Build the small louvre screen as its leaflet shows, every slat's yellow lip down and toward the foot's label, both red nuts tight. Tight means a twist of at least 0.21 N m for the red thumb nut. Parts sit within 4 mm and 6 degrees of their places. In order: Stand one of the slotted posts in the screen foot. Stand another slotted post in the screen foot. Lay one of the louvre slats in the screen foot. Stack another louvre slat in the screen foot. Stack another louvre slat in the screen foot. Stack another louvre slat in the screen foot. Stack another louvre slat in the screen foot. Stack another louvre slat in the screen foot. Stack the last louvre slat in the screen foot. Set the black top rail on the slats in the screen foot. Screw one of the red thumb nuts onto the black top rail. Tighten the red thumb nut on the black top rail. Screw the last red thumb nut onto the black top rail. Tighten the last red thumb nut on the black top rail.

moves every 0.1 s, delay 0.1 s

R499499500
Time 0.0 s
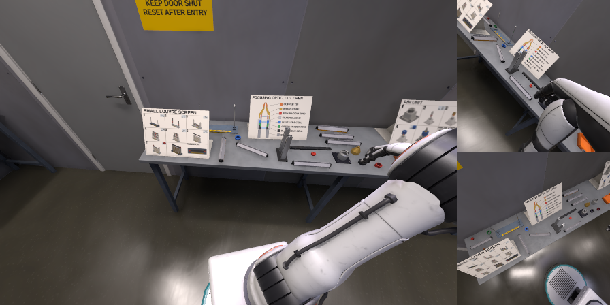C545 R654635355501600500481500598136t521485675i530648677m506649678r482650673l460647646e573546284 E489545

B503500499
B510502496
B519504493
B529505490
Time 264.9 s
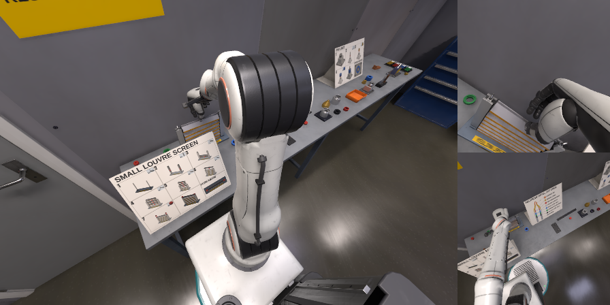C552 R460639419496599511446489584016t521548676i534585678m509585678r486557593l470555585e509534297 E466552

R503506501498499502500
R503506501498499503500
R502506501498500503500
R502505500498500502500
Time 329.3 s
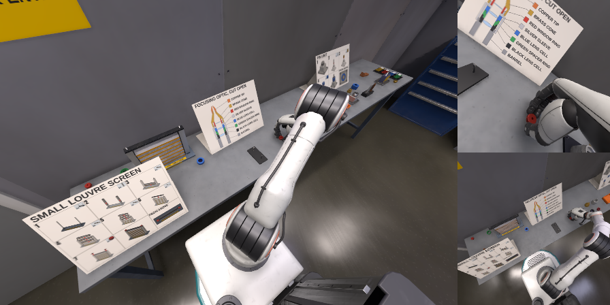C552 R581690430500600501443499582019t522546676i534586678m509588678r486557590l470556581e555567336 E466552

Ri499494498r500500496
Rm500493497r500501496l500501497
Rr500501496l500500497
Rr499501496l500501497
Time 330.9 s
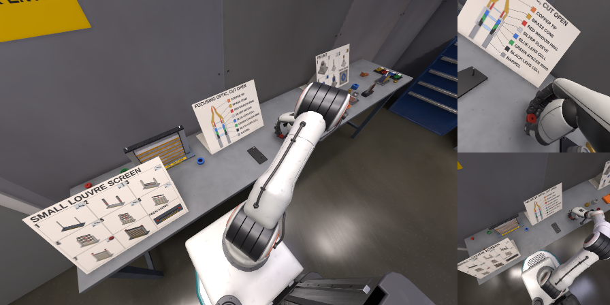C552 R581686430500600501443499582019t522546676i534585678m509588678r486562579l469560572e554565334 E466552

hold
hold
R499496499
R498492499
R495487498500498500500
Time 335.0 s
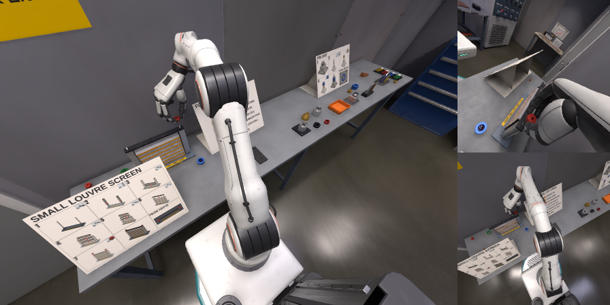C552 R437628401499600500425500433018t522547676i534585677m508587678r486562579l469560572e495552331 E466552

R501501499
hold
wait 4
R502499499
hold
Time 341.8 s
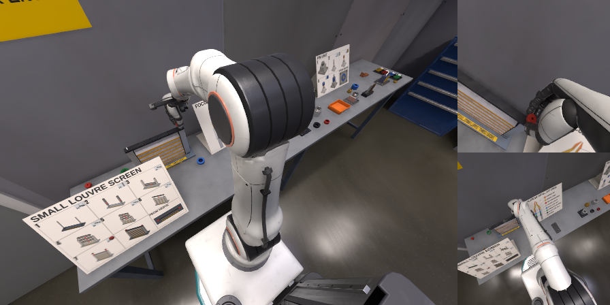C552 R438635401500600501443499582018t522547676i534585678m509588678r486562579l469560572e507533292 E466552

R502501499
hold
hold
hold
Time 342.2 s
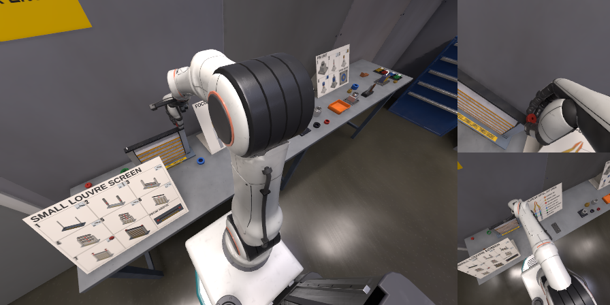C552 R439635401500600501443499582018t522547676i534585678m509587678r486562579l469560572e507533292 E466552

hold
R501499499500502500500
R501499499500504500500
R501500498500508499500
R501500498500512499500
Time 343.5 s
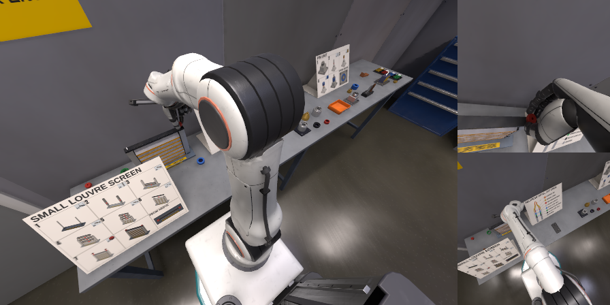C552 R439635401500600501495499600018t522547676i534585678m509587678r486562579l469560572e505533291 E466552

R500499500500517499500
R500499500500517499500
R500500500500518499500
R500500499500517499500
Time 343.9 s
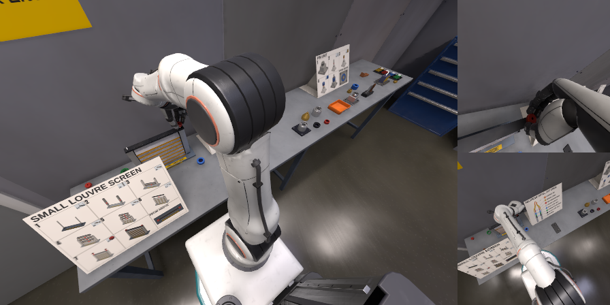C552 R439635401500600501522499598018t522547676i534585678m509587678r486562579l469560572e501534294 E466552

R500500499499517500500
R500499499499518500500
R500500500500517499500
R500500500500518499500
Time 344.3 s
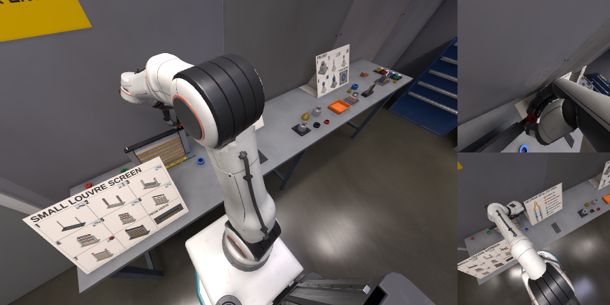C552 R439635401501600501550499586018t522547676i534585678m509587678r486562579l469560572e494537300 E466552

R500499499499518500500
R500499499499517500500
R501500500499515500500
R501500500500513500500
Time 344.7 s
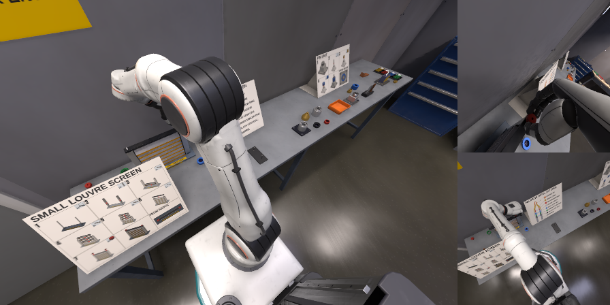C552 R439635401501600500569500573018t522547676i534585678m509587678r486562579l469560572e489539303 E466552

R501500499500509500500
R500500499499505499500
hold
hold
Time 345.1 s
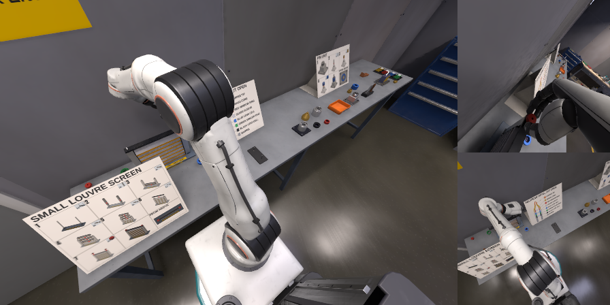C552 R439636401501600499577499564018t522547676i534585678m509587678r486562579l469560572e486541307 E466552

R501499498500500501500
hold
hold
R501499499500500500500t500512497i499494499m500493497
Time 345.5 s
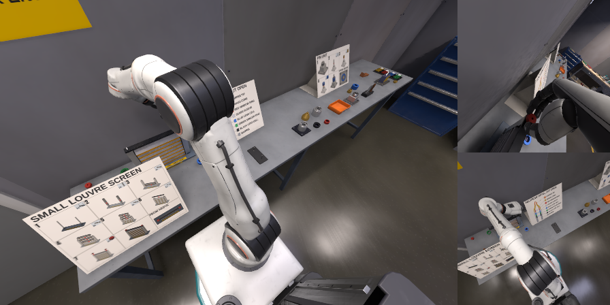C552 R439636401501600500577500564018t522547676i534585678m509587678r486562579l469560572e486541306 E466552

R502499500t500504499i500498499m500497499
R502499500500498500500t500499500i500501500m500501500
R502499500500495500500t500499500i500502500m500501500
R502499499500490500500t500499500i500502500m500502500
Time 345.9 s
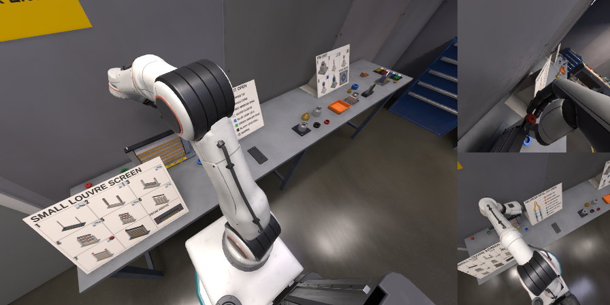C552 R439636401501600500575499566022t522545677i534586678m509589678r486562579l469560572e487541306 E466552

R501498499500486500500t500498500i500503500m500502500
R501498499500481501500t500495500i500506500m500506500r500499502l500499502
R502499499500476501500t500495500m500505500r500500505
R502499498500472501500i500504500m500502500r500499506l501497507
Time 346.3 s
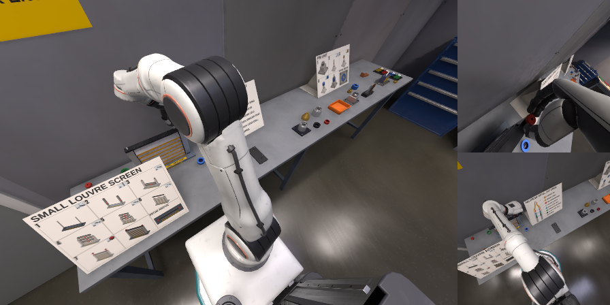C552 R439636401501600499557500582030t522541677i534591678m509593678r486561581l468559573e491538302 E466552

R501499498501470501500r500495507l502496506
R502498498501468501500r500497508l501498507
R502498498501468501500l501499505
R502498498501470501500r500500503l500501504
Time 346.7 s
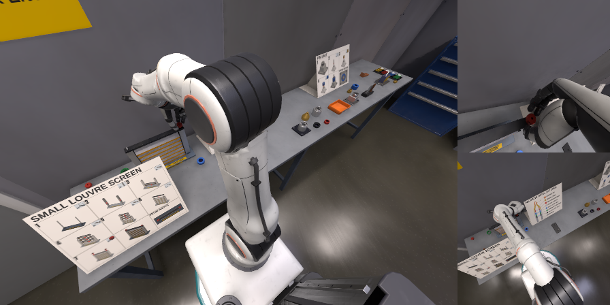C552 R439636401502600500514500599034t522539677i534594678m509594678r486557590l470555581e500534295 E466552

R502499498500471501500r500500502l500500502
R502498499500475501500
R502498500500478501500r500500501
R501499500500480501500
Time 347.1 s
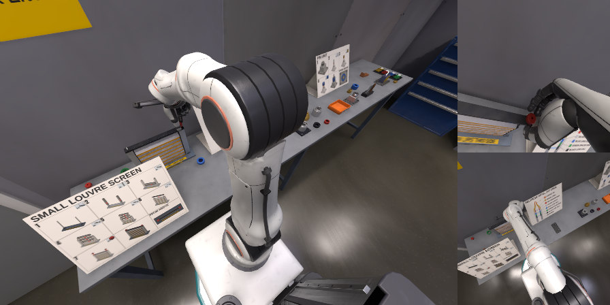C552 R439636401502600500468501595034t522539677i534594678m509594678r486557593l469555584e506533291 E466552

R501499500500482502500
R502498500500482502500
R502498500500482501500
R501499500500483501500
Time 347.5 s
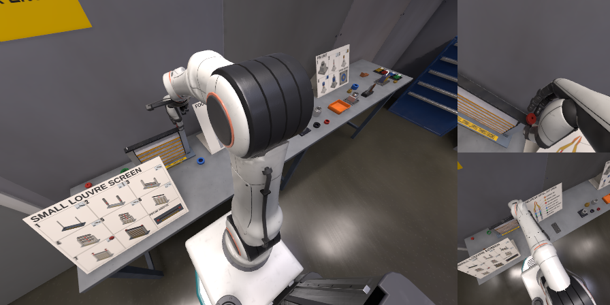C552 R439636401502600501443500582034t522539677i534594678m509594678r486557593l469555584e507533292 E466552

R501500500500482501500
R501500499499480501500
R501500499499479501500
R502499500500477501500
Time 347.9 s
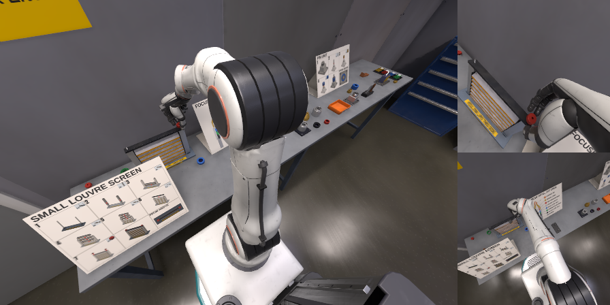C552 R439636401502600501424500565034t522539677i534594678m509594678r486557593l469555584e507533295 E466552

R502499500499473501500
R501499501499470501500
R501499501499469501500
R501499500498468501500
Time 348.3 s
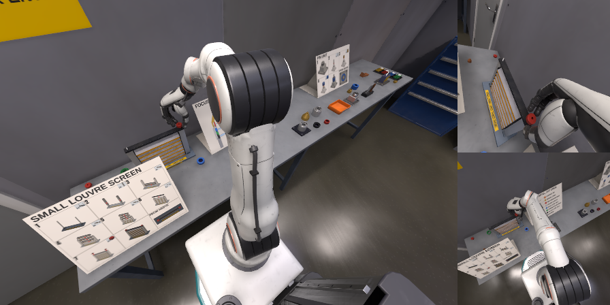C552 R438636401501600502404500528034t522539677i534594678m509594678r486557593l469555584e505535303 E466552

R502500500498468501500
R502501501499468500500
R502500500499468500500
R501500499498470500500
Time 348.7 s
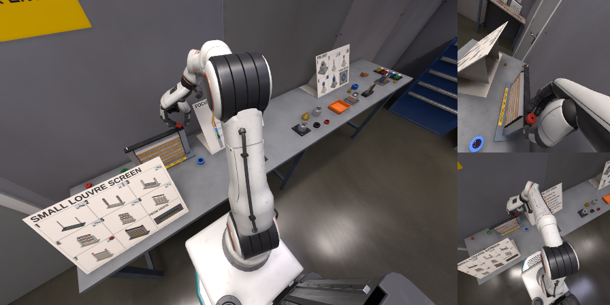C552 R439636401499600503402500479034t522539677i534594678m509594678r486557593l469555584e502541316 E466552

R501500500498473500500
R500499500498476499500
R500499500498481499500
R500500500499487499500
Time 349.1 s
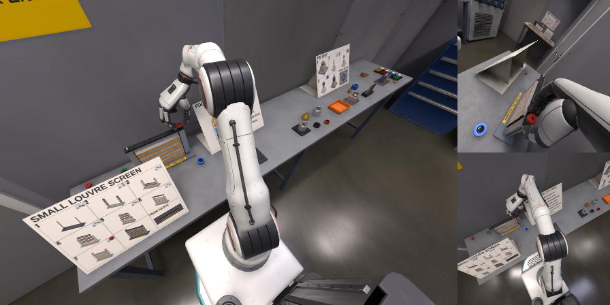C552 R439636401499600501420500440034t522539677i534594678m509594678r486557593l469555584e497550329 E466552

R501500500499492499500
R501499499499495499500
R500499499499498500500
hold
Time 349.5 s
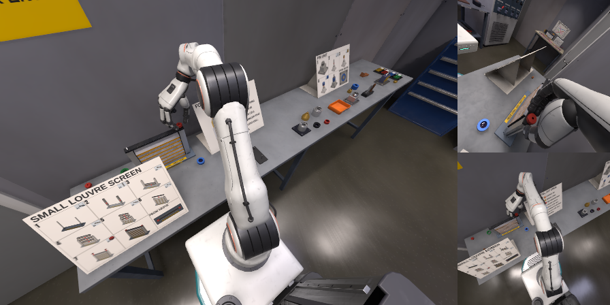C552 R439636401499600501425500433034t522539677i534594678m509594678r486557593l469555584e496552331 E466552

hold
R501499499
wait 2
Rt500505500i500495500m500495500
hold
Rt500505500i500495500m500495500
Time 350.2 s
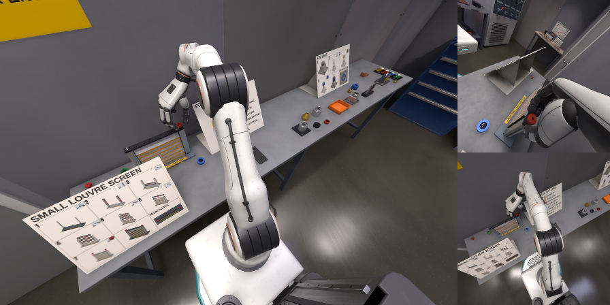C552 R439636401499600500425499434027t522543677i534590678m509591678r486557593l469555584e496552332 E466552

Rt499505500i500495500m500500499
Rt499504500i500495500m500501499
Rt500505500i499495500
Rt500501500i499499500m500499500
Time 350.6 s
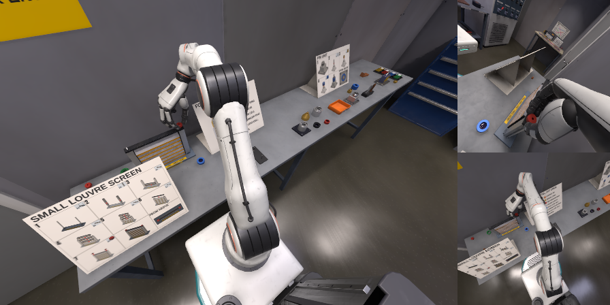C552 R439636401499600500425499434020t521547677i534585679m509592678r486557593l469555584e496552332 E466552

Rt501505498i499497499m500495499r500500499l501500499
Rt501511496i499494498m500493498r500500496l501501496
Rt501515495i499492497m500492497
Rt501510497i499494498m499494498r500500496l501501496
Ri499495498r500500496l501501497
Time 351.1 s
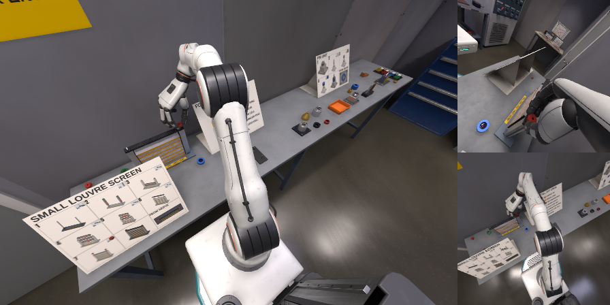C552 R439636401499600500425499434017t522549676i534584678m509591678r486557589l470556581e496552332 E466552

Rr500500496l501501497
Rm500494498r500501496l500501497
Rr499501496l500501497
hold
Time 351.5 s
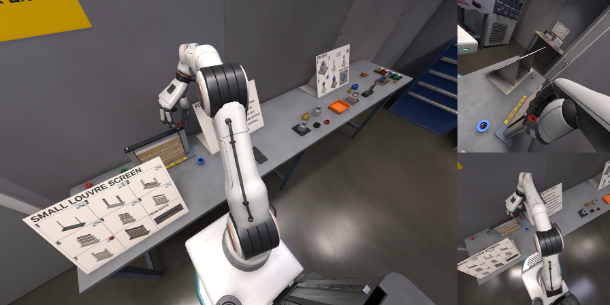C552 R439636401499600500425499434018t522549676i534585678m509591678r486558584l470558576e496552332 E466552

Rr499501497l500501497
R501499499500501500500
R501499499500503500500
R501499499500508500500t500510498r500502498l500501499
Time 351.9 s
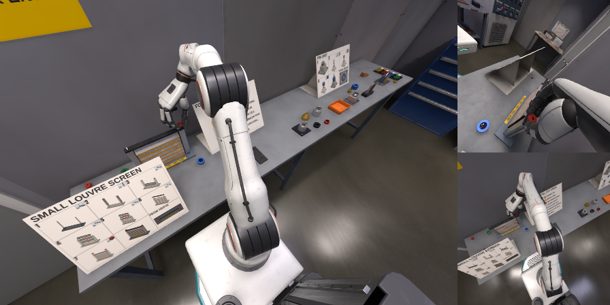C552 R439636401499600500424499435018t522549676i534585678m509591678r486559581l469559573e496552331 E466552

R500499499500513500500
R500499499501518500500
R500499499501522500500t501512496m500493497r500501499
R500498499501525501500t501514495i499494498
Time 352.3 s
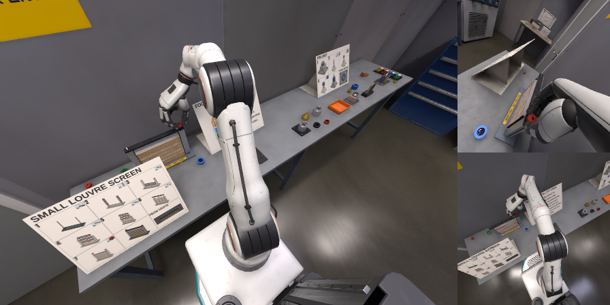C552 R438636401500600500410500457018t521549677i534584678m509591678r486560579l469560572e499547325 E466552

R500499499501526501500t501515495i498493498m500492497
R500498498501526501500
R500498498501527500500
R499498499502527500500
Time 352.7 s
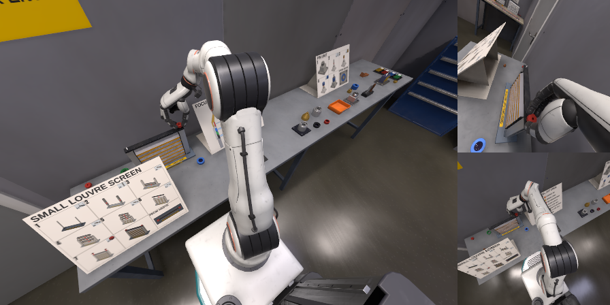C552 R438636401500600499400500498017t522549676i533584678m509590677r486561579l469560572e503540314 E466552

R500498499502526500500
R500498499502527501500
R500499500501527500500
R501499500501526500500
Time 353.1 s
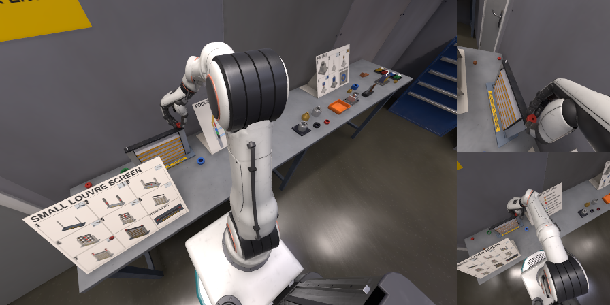C552 R438636401500600499408500538017t522549676i533584678m509590677r486561579l469560572e505535303 E466552

R501499500502526500500
R501499500502525499500
R501499500501522499500
R501499500501520500500
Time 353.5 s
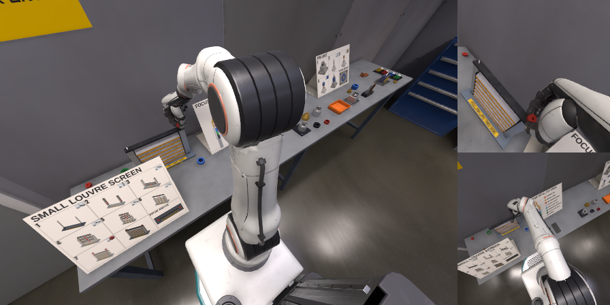C552 R438636401500600500426500567017t522549676i533585678m509590678r486561579l469560572e507534296 E466552

R501499500501519499500
R502499500501518499500
R502499500500518499500
R501499500500518499500t499515495
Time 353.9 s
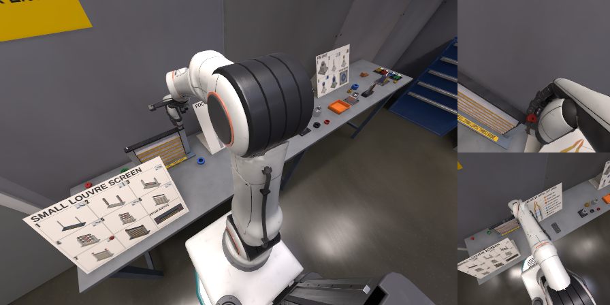C552 R439636401500600500451500587017t522549676i533585678m509590678r486561579l469560572e507533291 E466552

R501500500500519499500
R502500500500519500500
R502500500500521499500
R502500500500524499500
